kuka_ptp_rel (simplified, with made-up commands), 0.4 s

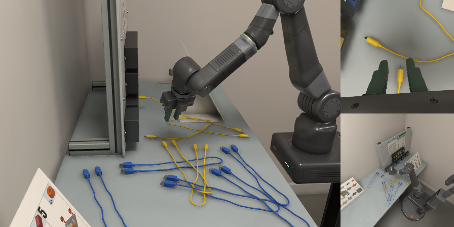R joints -13 38 90 -34 53 102, 600 -31 105, 17 -41 -89, -92 -38 0, 27. Torso joints 437. Base. Camera 713 1087 613, -9 -91 -40, -100 9 2

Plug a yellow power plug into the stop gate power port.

PTP_REL {A1 -3.18, A2 4.47, A3 0.19, A4 0.32, A5 0.47, A6 11.09}
